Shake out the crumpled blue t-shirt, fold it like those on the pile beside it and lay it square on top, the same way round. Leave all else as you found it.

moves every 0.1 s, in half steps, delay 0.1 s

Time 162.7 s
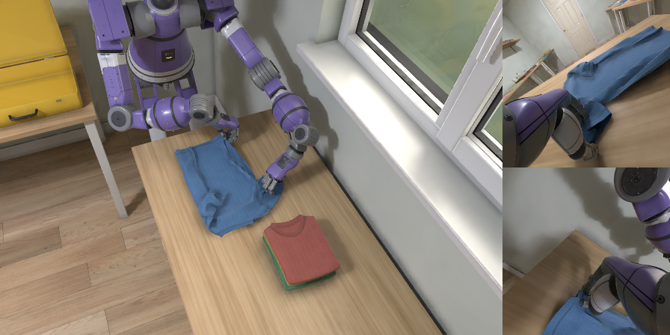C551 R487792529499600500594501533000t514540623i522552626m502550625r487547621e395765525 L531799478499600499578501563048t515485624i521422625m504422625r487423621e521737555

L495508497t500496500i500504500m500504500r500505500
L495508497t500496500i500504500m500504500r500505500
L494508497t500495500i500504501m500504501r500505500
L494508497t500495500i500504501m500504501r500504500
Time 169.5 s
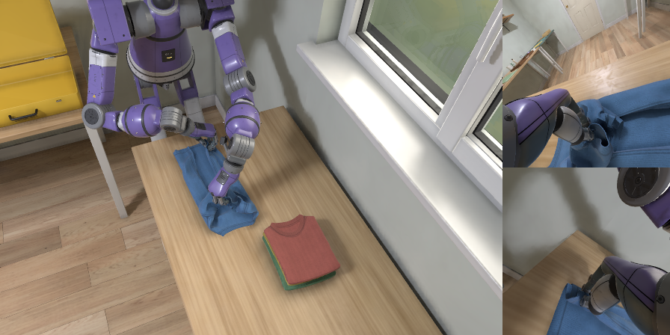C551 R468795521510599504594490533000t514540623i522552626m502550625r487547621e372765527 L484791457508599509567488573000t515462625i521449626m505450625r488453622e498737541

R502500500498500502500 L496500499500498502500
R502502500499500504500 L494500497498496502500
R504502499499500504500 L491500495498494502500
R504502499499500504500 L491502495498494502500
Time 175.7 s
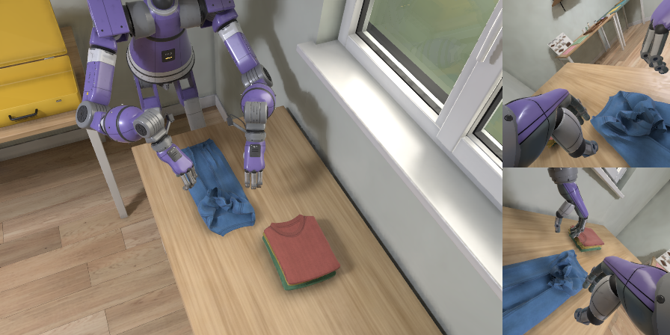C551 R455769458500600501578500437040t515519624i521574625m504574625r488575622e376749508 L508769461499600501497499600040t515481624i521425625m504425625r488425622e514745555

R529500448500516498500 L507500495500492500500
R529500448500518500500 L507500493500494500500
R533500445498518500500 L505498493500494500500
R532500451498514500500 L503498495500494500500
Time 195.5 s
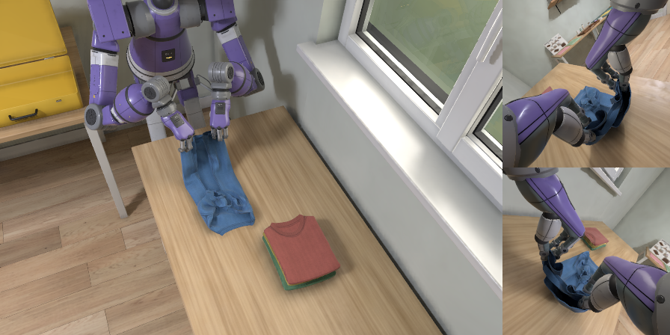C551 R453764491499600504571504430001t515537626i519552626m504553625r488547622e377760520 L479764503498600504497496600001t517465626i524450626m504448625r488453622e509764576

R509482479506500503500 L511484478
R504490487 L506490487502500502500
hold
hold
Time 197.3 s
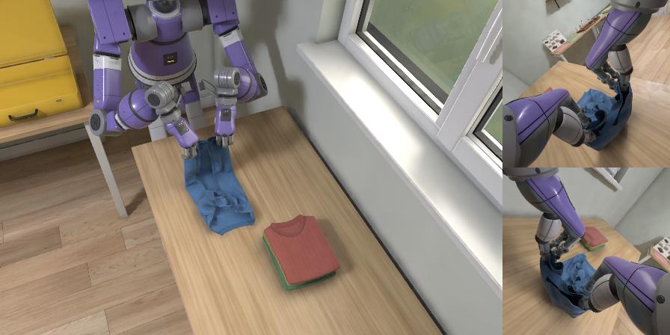C551 R458761481497600508571508430001t515537626i519552626m504553625r488547622e384757509 L483761493497600507497492600001t517465626i524450626m504448625r488453622e511761564

B510500500
B510500500
B509500500
B509500500
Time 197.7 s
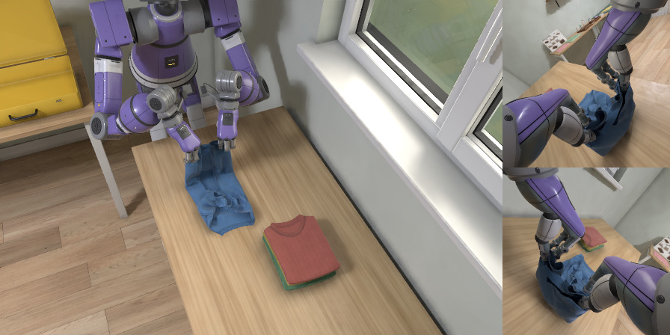C551 R459761477497600508571508430001t515537626i519552626m504553625r488547622e386757505 L485761489497600507497492600001t517465626i524450626m504448625r488453622e513761560

B508500500
B507500500
B506500500
B505500499
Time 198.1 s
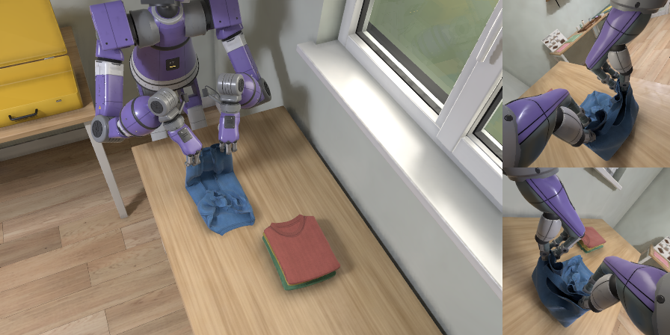C551 R461761474497600508571508430001t515537626i519552626m504553625r488547622e388757502 L487762486497600508497492600001t517465626i524450626m504448625r488453622e514761556

B504500499
hold
hold
hold
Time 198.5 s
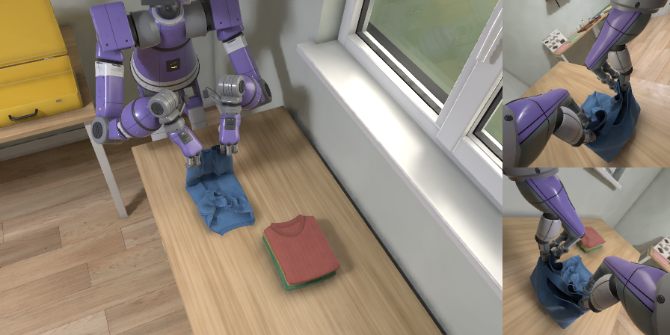C551 R461761473497600508571508430001t515537626i519552626m504553625r488547622e388757500 L487762484497600508497492600001t517465626i524450626m504448625r488453622e515760555

hold
hold
hold
hold
hold
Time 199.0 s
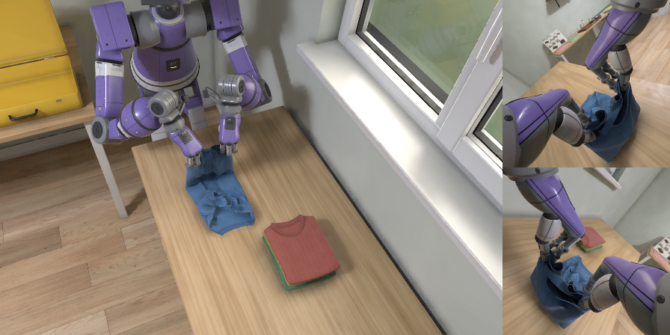C551 R461761473497600508571508430001t515537626i519552626m504553625r488547622e388757501 L487761485497600507497492600001t517465626i524450626m504448625r488453622e515761555

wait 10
R507500489 L504500487502500500500
R511500476502500502500 L511500474502500502500
R515500466504500501500 L515498466504500501500
R517500459504500501500 L519498461504500501500
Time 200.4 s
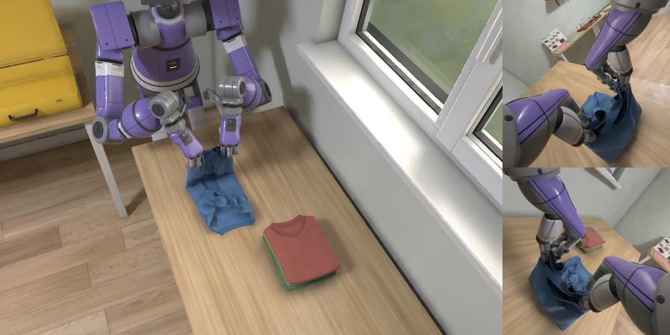C551 R462761470496600508571509430001t515537626i519552626m504553625r488547622e389756500 L488762482496600509497491600001t517465626i524450626m504448625r488453622e515759553

R520500455506500501500 L520500455505500503500
R522500453506500503500 L523500450505500503500
R523504450506500503500 L525502448506500503500e516464470
R523510448506500503500 L525508446508500503500e518460469
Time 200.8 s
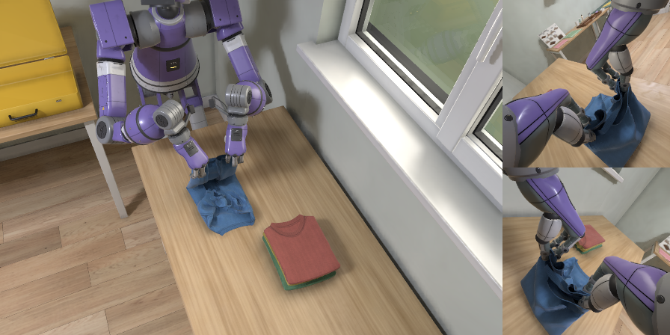C551 R466761461494599513570513430001t515537626i519552626m504553625r488547622e395752495 L492761472494599513497487599001t517465626i524450626m504448625r488453622e515755547

R523520446509500505500 L527520446509498505500e506466469
R523530448511500505500 L523532446509500505500e504468471
R521536451508500503500 L521538449509500505500e506464473
R520538455508500503500e524472487 L524538452508500503500
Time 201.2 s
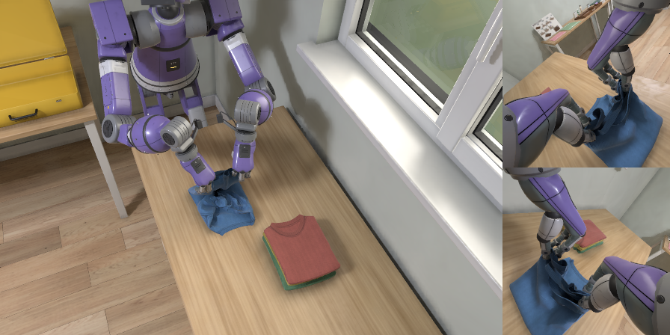C551 R471766450491597521570521432000t515537626i519552626m504553625r488547622e402746492 L497766461491597521498479598001t517465626i524450626m504448625r488453622e517746540

R517540461506500503500e516472484 L521538461506500501500
R513540466e517480490 L517540465504500501500
R512540470500500500500 L514538470
R511536474500500500500 L511532476500500500500
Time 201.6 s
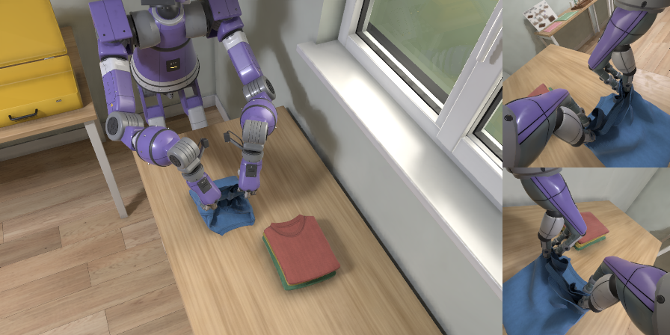C551 R475774441489596526569527433000t515537626i519552626m504553625r488547622e407741489 L502774452489596527498473596001t517465626i524450625m504448625r488453622e515741534

R508534483 L507532481
R506528485500500500500 L508526485500500500500
R503516492 L505514491
hold
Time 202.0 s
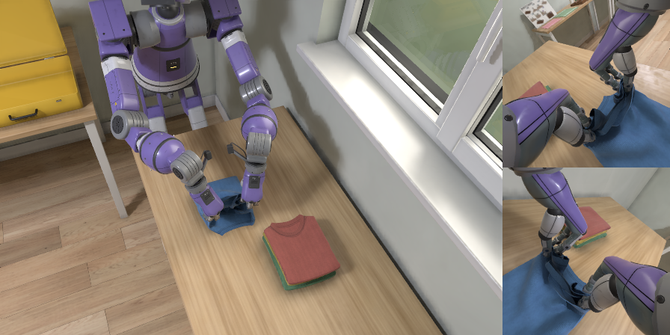C551 R477781436488596527569527433000t515537626i519552626m504553625r488547622e411739489 L504781447488595527499472596001t517465626i524450625m504448625r488453622e512738531

L500500500
hold
hold
hold
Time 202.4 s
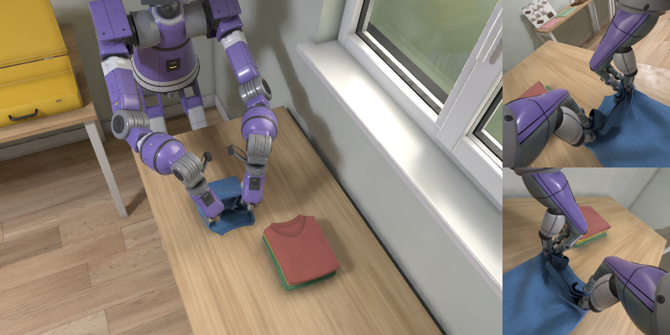C551 R477782436488596527569527433000t515537626i519552626m504553625r488547622e412739489 L504781447488596527499473596001t517465626i524450625m504448625r488453622e512738531

hold
R501502494t502525490i500485494m500494497 L501502496t501475490i496513494r500499500
R505504489t501515494i501494498m500501499r499507501 L505504489498500500500t500484494i497505498m500498499r499492501
R506504487498500498500t501496498i502511500m500513500r499521502 L506502487t499503498i498489500m500487500r499479502
R505504489496500499500t500481499i502520500m500521500r499529501 L506500487498500498500t499517499i500477499m500482500r500471501
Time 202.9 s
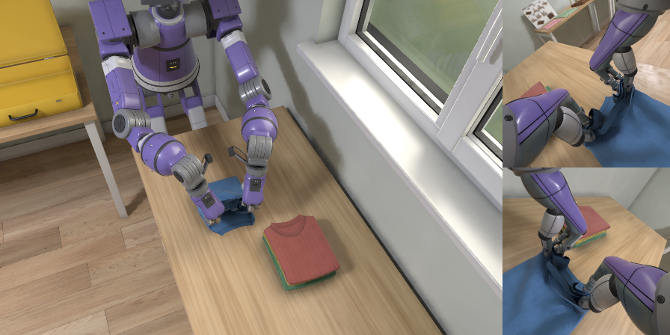C551 R477783435489596527569527433001t515538625i520553626m504555625r487551623e413738489 L505782445488596526499473596002t516464625i522448626m504446625r487448622e512737530

R504500487494500499500t500477500i501523499r500520500 L504498487495500497500t499521500i499478500m500480501r500481499
R506498487494500497500t500483500i500516499m500512500r501508498 L504498487494500497500i499483499m500487500r501490498
R508498487494500497500t500494500i500506499m500505500r501503498 L504498487492500497500t500506500i499494500
R506496487494500497500m500502500 L504496487492500497500t500501500
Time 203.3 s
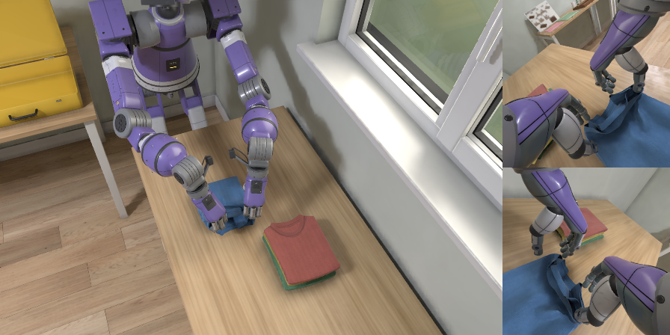C551 R479783432490597523570523432043t515517624i521576625m504576625r487574622e414737489 L506781443490597523498477597044t515483624i521424625m504425625r487425622e511736529

R506492485492500497500 L506494487494500497500r500499500
R506490485492500497500r500501500 L506490485492500497500
R506486485491500495500 L504486487492500497500
R506480487491500495500 L505484489491498495500
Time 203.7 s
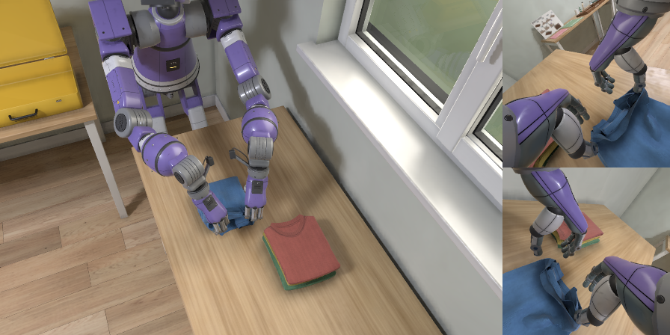C551 R480781428492598517570517431044t515517624i521576625m504576625r487576621e414736488 L507780439492598517498483598044t515483624i521424626m504424625r487423622e511736529

R505478491492500497500 L505480491491498495500
R503476494492500497500 L503478495492500497500
R500476498492500497500 L502476498492500497500
R498472500491500495500 L500474500491500495500
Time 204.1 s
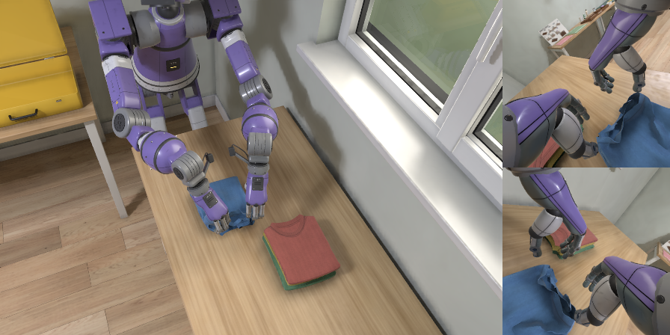C551 R481776426495599510571511430044t515517624i521576625m504576625r487577622e413736488 L508775437495599510497489599044t515483624i521424626m504424625r487423622e512736530

R498472502491500495500 L498474502491500495500
R498470502491500495500 L501470504492500497500
R496468503492500497500 L501468504492500497500
R497468505492500497500 L499468504491500495500
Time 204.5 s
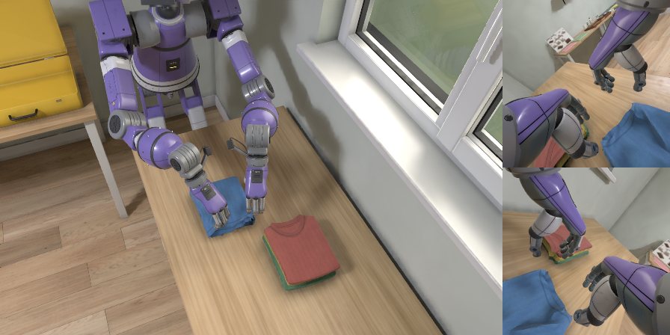C551 R481769426499600503571503430044t515517624i521576625m504576625r487577622e409738488 L508769438498600504496496600044t515483624i521424626m504424625r487423622e515738532

R499478504 L498480502
L500494500498500500500
R502500498500500500500
hold
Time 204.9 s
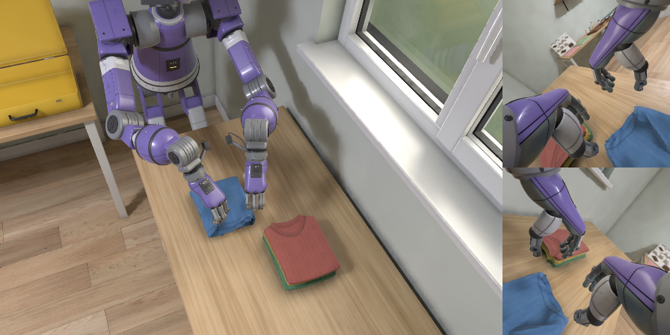C551 R481766427500600500571500430044t515517624i521576625m504576625r487577622e407738488 L508766438500600500496500600044t515483624i521424626m504424625r487423622e516739533

R500500500t500498500i500503500m500503500r500503500 Lt500502500i500498500m500497501r500497500
R499498504506502501500t500492500i500508500m500508500r500509500 L498498502505498503500t500508500i500492500m500491501r500491500
R497498506512504502500t500487500i500513500m500513500r500514500 L497498505511496507500t500513500i500487500m500487500r500487500
R499496506517506506500t500485500i500515500m500515500r500515500 L493496505517494510500t500515500i500485500m500485500r500485500
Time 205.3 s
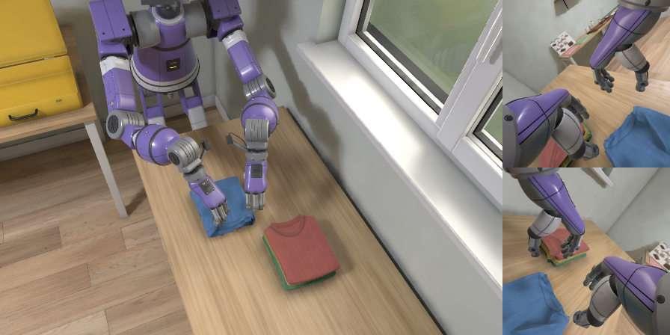C551 R480766427499600503570503429054t515512625i521582625m504582625r487583622e408738488 L508765438498600502495498600055t515488624i521418626m504418626r487417622e516738533

R497498508523508507500i500510500m500510500 L491496505520492511500
R497496510523510507500 L491496507520492511500
R495498511523510507500r500501500 L491498507520492513500
R497496508519508505500 L493498505518492512500
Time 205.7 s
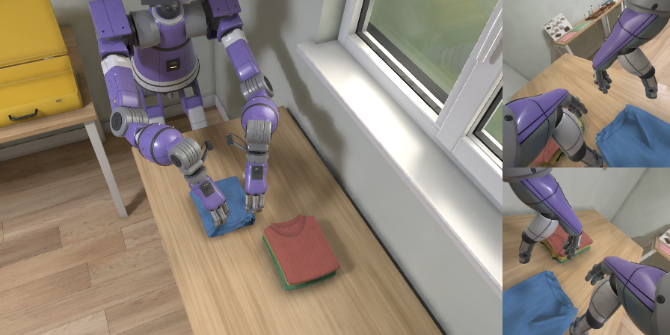C551 R480765430495598520565518426079t515500625i521594625m504594625r487595622e412733486 L506765440489598517491482598080t515500624i521406626m504406626r487405622e513733528

R497498506515506504500 L497498505515494508500
R499500504508502503500
hold
R500498500500500500500
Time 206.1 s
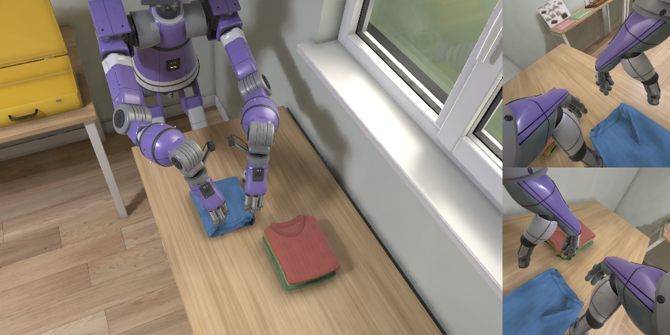C551 R479765431493595529562527426080t515499625i521594625m504594625r487595622e415730486 L505764441483595525488473596080t515501624i521406626m504405626r487405622e511729525

hold
R500502500 L498504500
R500516500e500516498 L498516500e500516500
R500534500502500500500e504540499 L498534502502500502500e497540496
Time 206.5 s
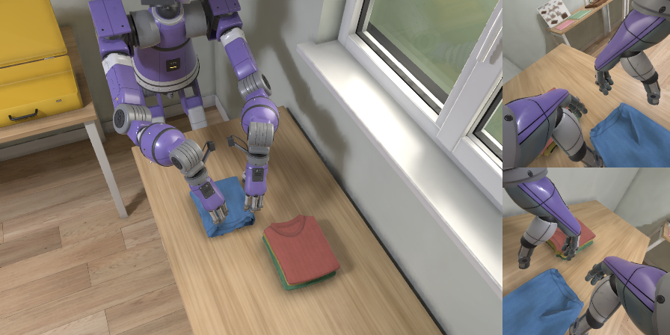C551 R479765432494596529562527426080t515499625i521594625m504594625r487595622e415730486 L504765441483596524488473596080t515501624i521406626m504405626r487405622e511729525

R498548500e506560499 L500548502e495560495
R500552502e506564499 L500552500e495564495
R500546500e506558499 L500546500e497558496
R500538500e506550499 L500538500e499550496
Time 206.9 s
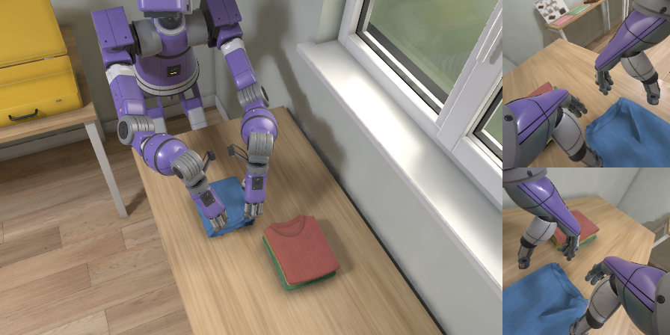C551 R479776432494595530562527427080t515499625i521594625m504594625r487595622e416741486 L504776442482595526489472595080t515501624i521406626m504405626r487405622e510740525

R500532500e506544497 L500530498e499546496
R500534500e506546497 L500532500e497548494
R502532500e506546497 L500532498e497548494
R502526500e508544497 L502528498500500498500e497546494
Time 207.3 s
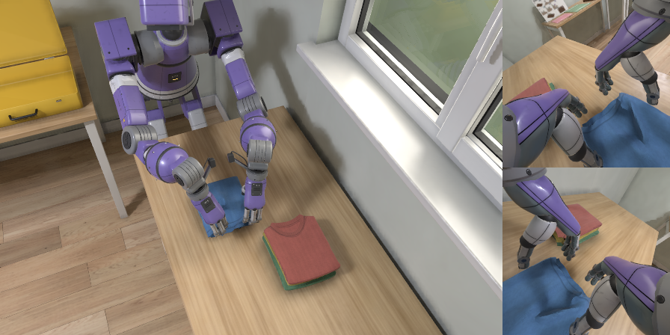C551 R479784432494595530562527426080t515499625i521594625m504594625r487595622e417752485 L504783442482595525489473595080t515501624i521406626m504405626r487405622e510751524

R500512498498500500500e508530499 L500512500498500498500e497532494
R500500498 L500498500
hold
hold
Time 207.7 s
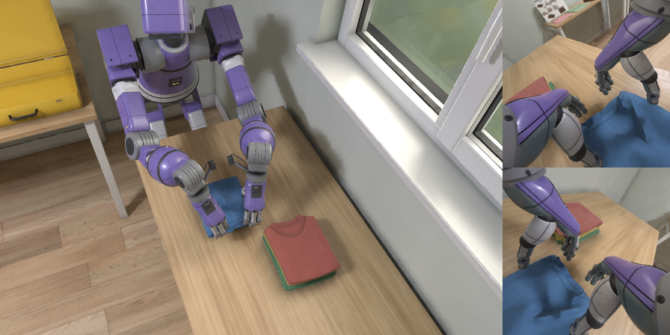C551 R479785431494596529562526426080t515499625i521594625m504594625r487595622e418758485 L504785442483596524488474596080t515501624i521406626m504405626r487405622e509758523

hold
R500508500 L500508500
R500514500 L500516498
R500522500 L500522498
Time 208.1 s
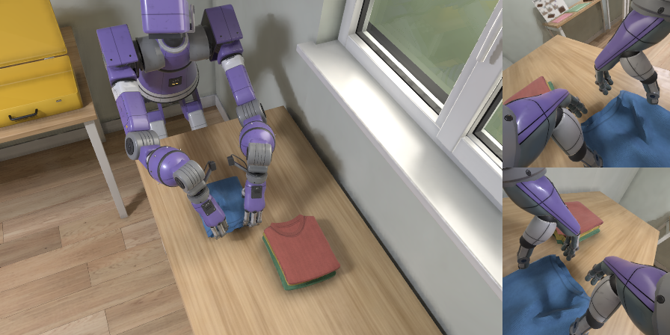C551 R479787431494595529562527426080t515499625i521594625m504594625r487595622e418758485 L504786441483596524488474596080t515501624i521406626m504405626r487405622e509758523

R500526500 L502526500
R500528502 L502528500
R500524502 L502528500
R502520500 L502522498
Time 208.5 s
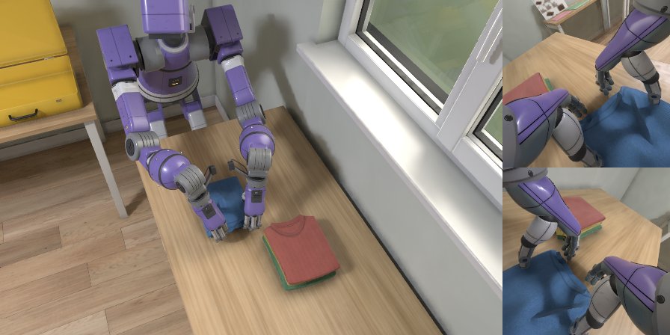C551 R479792432494595529562527426080t515499625i521594625m504594625r487595622e418760486 L505792441483595524488473596080t515501624i521406626m504405626r487405622e509760524

R502516498 L502516498502500500500
R500510500 L500510500
L500504500
hold
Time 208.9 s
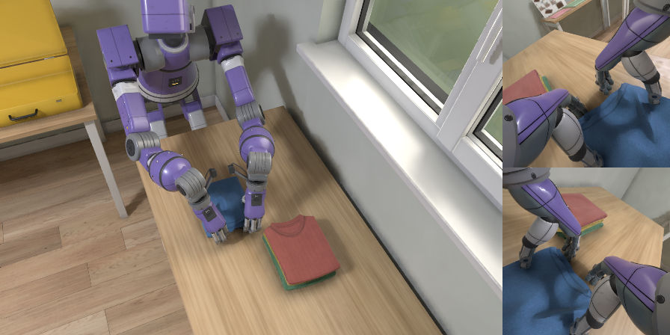C551 R479795431494595529562527426080t515499625i521594625m504594625r487595622e418761487 L505795441483595525488472595080t515501624i521406626m504405626r487405622e508760524

hold
R500502500
R500506500 L500504500
R500508500 L500508500
R500510500 L500510500
